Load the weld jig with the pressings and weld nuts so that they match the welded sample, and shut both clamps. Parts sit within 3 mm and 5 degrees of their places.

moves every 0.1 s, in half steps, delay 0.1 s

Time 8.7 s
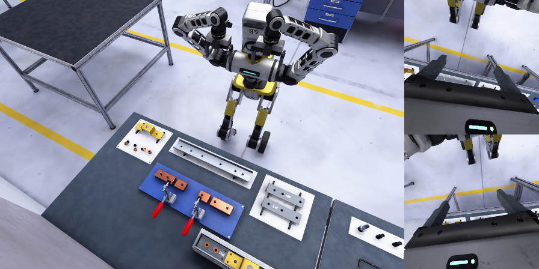C555 R513692496500600500591500458110e467672539 L566682467500600500591500459110e629662473

hold
R500498500 L500496500
R500490500e500488500 L500488500e500488500
R500478500e500476500 L500478500e500476500
R500466500e500466500 L500468500e502466499
R500458500e500460500 L500458500e500460500
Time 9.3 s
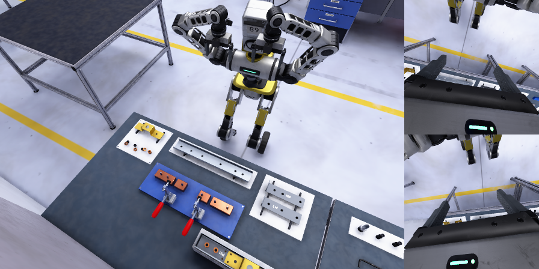C555 R513689496500600500591500458110e467669539 L566679467500600500591500459110e629659473

R500448500e504454499 L500450500e496456501
R500448500e504454499 L500448500e496454506
R500454500e502458499 L500454500e499456503
R500458500e500458500 L500458500e500458500
R500458500e500458500 L500460500e500458500
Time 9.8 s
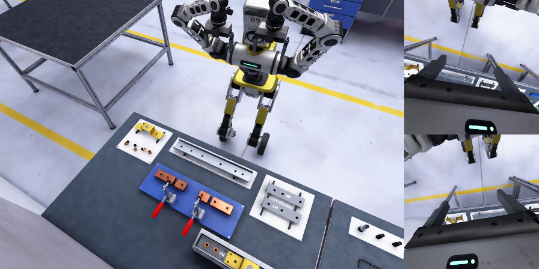C555 R513676496500600500591500458110e467658539 L566666467500600500591500459110e628648473

R500458500e500458500 L500458500e501456502
R500458500e500458500 L500456500e499456503
R500460500e500458500 L500458500e501460497
R500460500e500458500 L500460500e501460497
R500458500e500458500 L500460500e500458500
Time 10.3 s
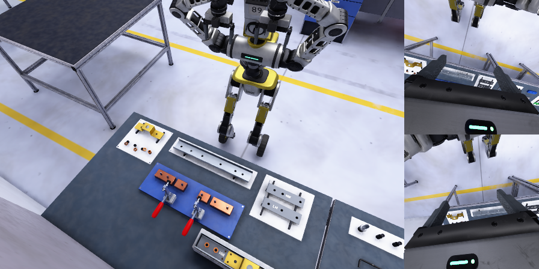C555 R513664496500600500591500458110e467646539 L566654467500600500591500459110e628637473

R500458500e500458500 L500458500e501458502
R500458500e500458500 L500458500e500458500
R500460500e498460501 L500460500e501460496
R500460500e498460501 L500460500e501460496
R500460500e500458500 L500458500e500458500
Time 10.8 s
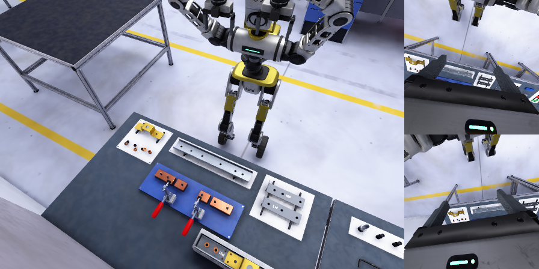C555 R513653496500600500591500458110e467635539 L566643467500600500591500458110e628625473

R500458500e500458500 L500458500e501456502
R500460500e500458500 L500460500e501458497
R500466500e496460501 L500466500e503460497
R500476500e494468502 L500476500e506466498
R500488500e496482501 L500488500e504482499
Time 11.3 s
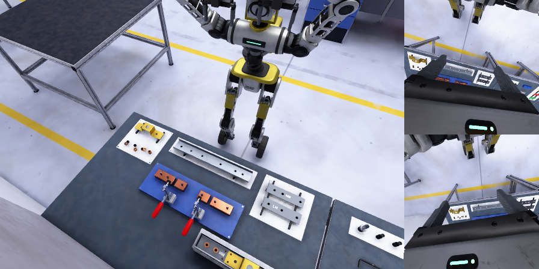C555 R513643496500600500591500458110e467624539 L566633467500600500591500459110e628614473

R500496500
hold
L500498500
hold
hold
B502500505
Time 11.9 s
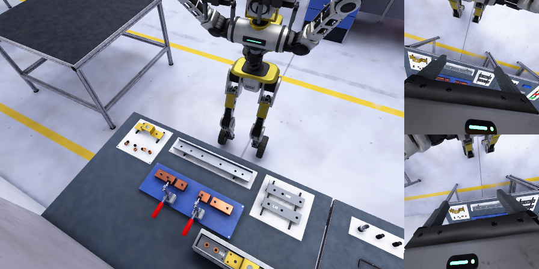C555 R513642496500600500591500458110e467622539 L566632467500600500591500459110e629612473

B508500517
B517500533
B525501548
B530502560
L501500497 B534502567
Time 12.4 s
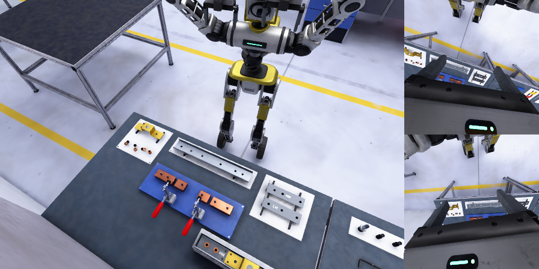C555 R515642483500600500595500469110e464622525 L570632460500600500595500469110e632612472

B535502570
R502500499 B535502569
B532502563
L503500501 B527502554
B520501541
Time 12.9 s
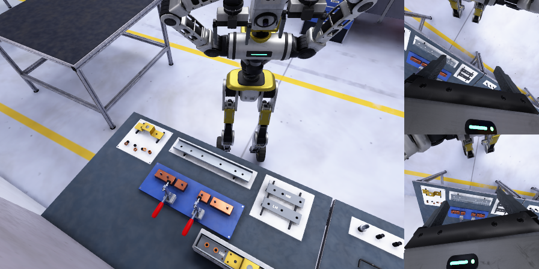C555 R525642453500600500600500493110e466622481 L584632445500600500600500493110e641612472

B512500525
R497498503 L497498503 B505500508
B509500494
B522500483
B537499475
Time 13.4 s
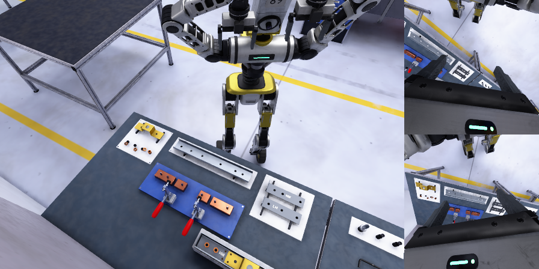C555 R528642446500600500600500498110e468622467 L587632441500600499600500498110e643612471

B549499468
R498502494 L498502492 B557498463
R498500501 B561498461
B561498461
B557498462
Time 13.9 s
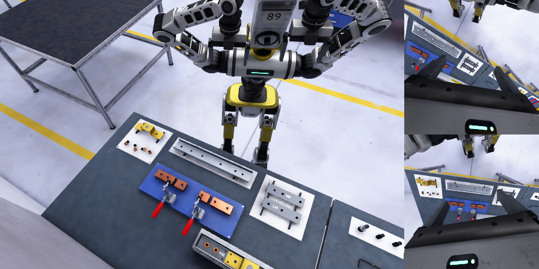C555 R518642422500600500599500485110e462622453 L576632409500600500599500485110e637612436

B550498467
B540499474
B527500482
L504498505 B512500491
hold
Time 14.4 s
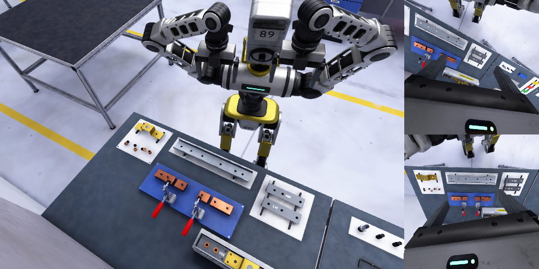C555 R508642405500600500597500475110e455622440 L565632386500600500597500476110e626612404

L502498508
hold
hold
hold
hold
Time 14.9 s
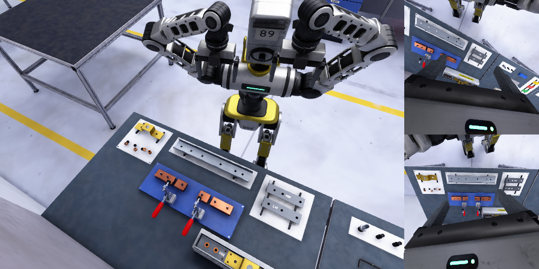C555 R508642406500600500597500475110e455622440 L565632387500600500597500476110e626612403

hold
hold
R499506498500504500500
R497512499500508500500
R497522497500516500500
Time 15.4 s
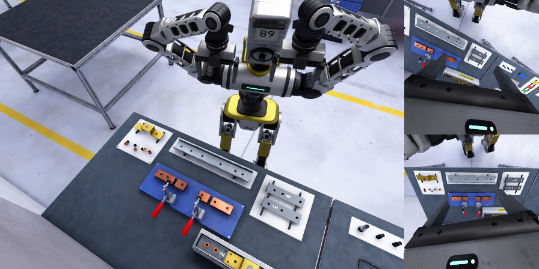C555 R508643406500600500596500474110e455622440 L565632387500600500597500476110e626612403

R496534493500524500496
R495542491500532500500
R495546491500536500500
R494548494500536500500e488506514
R494548494500536500496
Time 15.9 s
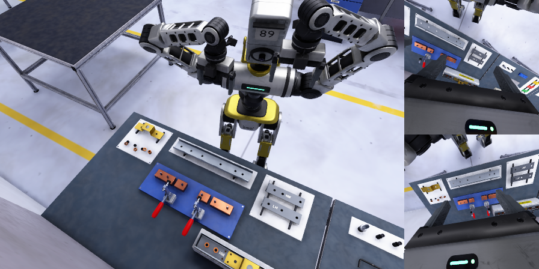C555 R507653404500600500586500449106e451624441 L565632387500600500597500476110e626612403

R495546491500536500500
R494548489500536500500
R494548489499538498500
R494546489499536498496e494504508
R494546489500536500500e496502506
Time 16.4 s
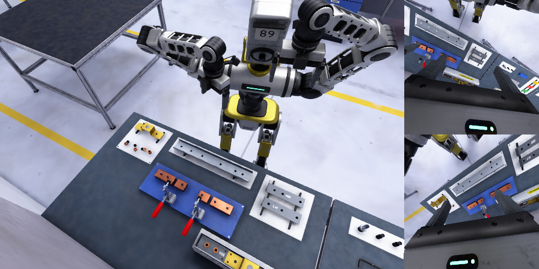C555 R505666401501600500564500423098e448626443 L565632387500600500597500476110e626612403

R496548489498536501500e492510494
R496550489500536500500
R494548489500536500496
R494548489500536500500e491512490
R494548489500536500500e489518485
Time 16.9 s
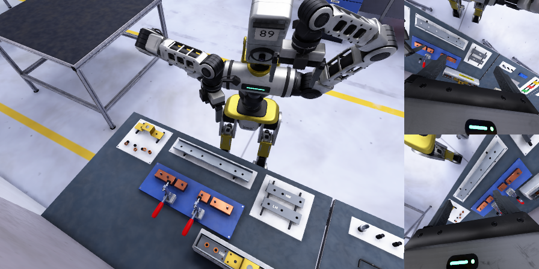C555 R504679398500600500535500406094e447628442 L565632387500600500597500476110e626612403

R494548489500536500500e491516486
R494548489500536500497
R495548491500536500500
R496548493498536501500
R495548491498536501500
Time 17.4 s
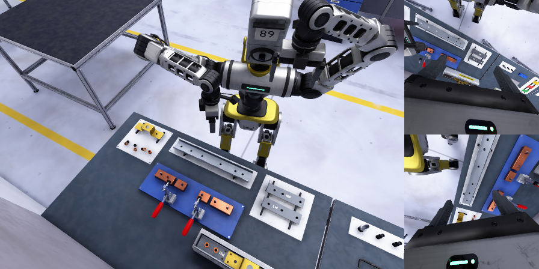C555 R502692396500600500502500400091e445631439 L565632387500600500597500476110e626612403

R495548491500536500496
R495548491500538500500e505498490
R495550491500538500500
R498556492500536500500e494516477
R498566492500532500500e492526469
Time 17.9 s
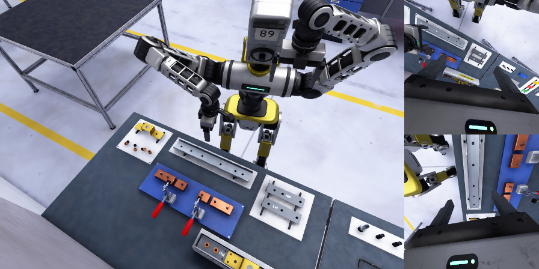C555 R501706393500600500467500406087e446632436 L565632387500600500597500476110e626612403

R498582492498526501500e496528461
R499598496498516501497e493544452
R501602497e486562446
R499600498499502498500e486570450
R499590498e485570461
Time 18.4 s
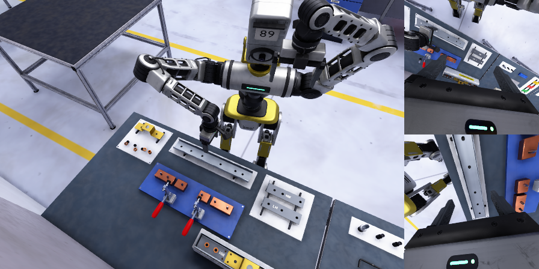C555 R501730392500600500452500412084e444643424 L565632387500600500597500476110e626612403

R497576499e490564470
R497554497e494546481
R499532496e496530489
R499514498
R500504500
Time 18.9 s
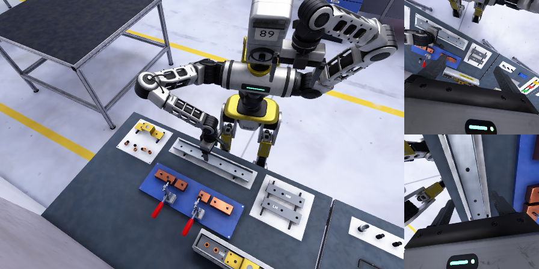C555 R501746392500600500452500412084e441657416 L565632387500600500597500476110e626612403

hold
hold
R500506500
R500512500500500500497
R500526500e498526492
R499540498e496544489
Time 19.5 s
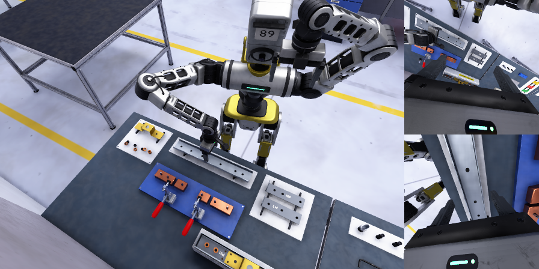C555 R501747391500600499452500412081e441658416 L565632387500600500597500476110e626612403

R499550498e501546485
R499554498501500502496e505538482
R500552500e502544487
R499544498e498546494
R497530499e497532499
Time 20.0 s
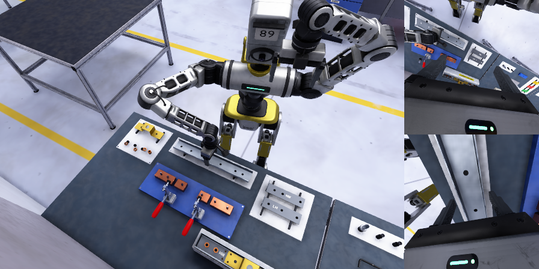C555 R501760391499600500452500412077e441670412 L565632387500600500597500476110e626612403

R497518499
R500508500
R501504502502500499500
R500500500
R500500500500500500460
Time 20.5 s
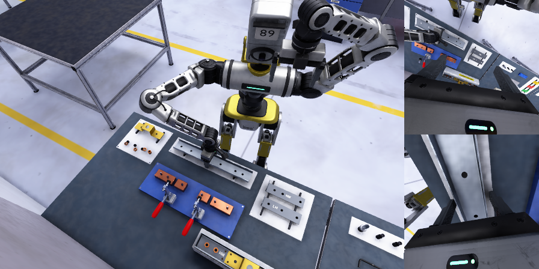C555 R500764391499600500452500412077e441674411 L565632387500600500597500476110e626612403

R500500500500500500460
R500500500500500500460
R500500500500500500490
R500500500500500500490
R500500500500500500490
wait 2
R499490498499500498500
R499480498
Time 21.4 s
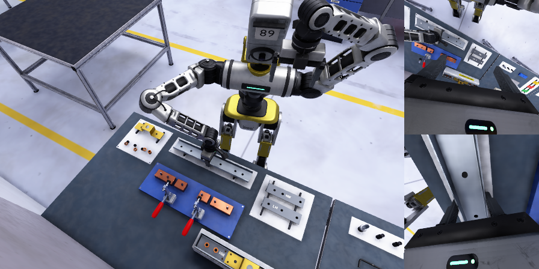C555 R500764391500600501452500412058e441674411 L565632387500600500597500476110e626612403

R501460497497508499500
R501444497500518500500
R499426498500528500500
R497420499500534500500
R498422501500538500500
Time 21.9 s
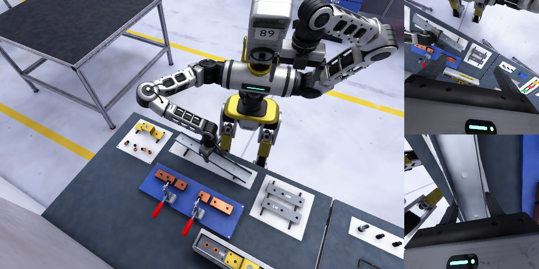C555 R500751391500600500439500421058e439669415 L565632387500600500597500476110e626612403

R497426499500538500500e495462523
R496434495500538500500e498464520
R495442491500538500500e497470518
R496446489500538500500e497474516
R496446489500538500500e502478512
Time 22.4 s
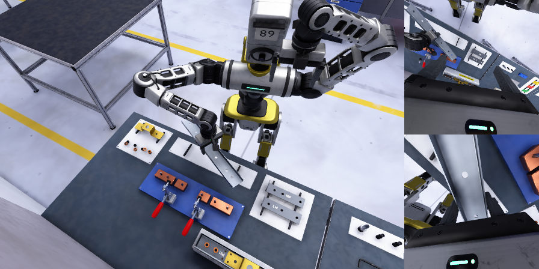C555 R499734389500600500414500449058e437660421 L565632387500600500597500476110e626612403

R497448491500538500500e500478513
R495450491498538501500e501478515
R495454491498538501500e502478512
R495458491500538500500e502478512
R497464491500536500500
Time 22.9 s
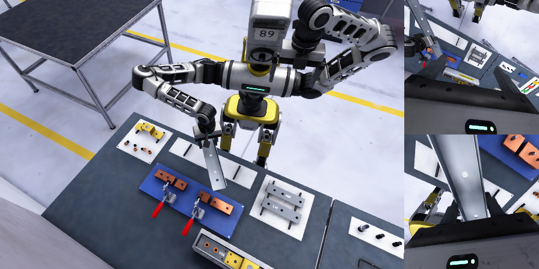C555 R498721387500600500401500483058e437654424 L565632387500600500597500476110e626612403

R497468491500536500500
R497476491500538500500
R495484491500538500500
R496490493500538500500
R495494491498538501500
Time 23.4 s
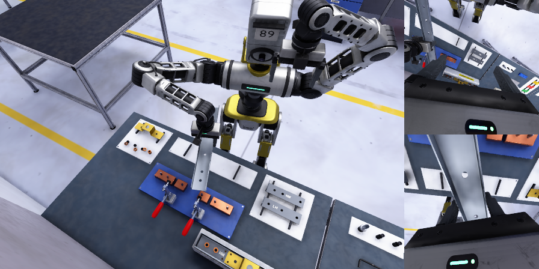C555 R497715385500600501402500519058e438651426 L565632387500600500597500476110e626612403

R495496491498536501500
R496498493500536500500
R496498493500538500500
R496496493500538500500e504490501
R497496491500536500500e504488501
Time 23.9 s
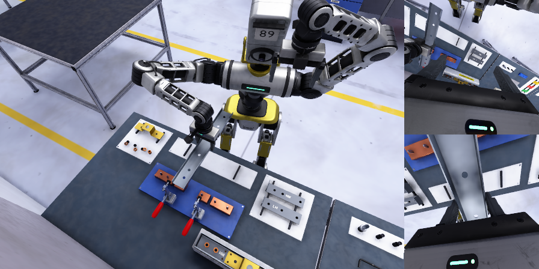C555 R495716382500600500415500553058e438650426 L565632387500600500597500476110e626612403

R498496492500536500500e504492501
R496496493500538500500e504494501
R495496491500538500500e503494501
R495496491500538500500e504494499
R495496491500538500500e504494499
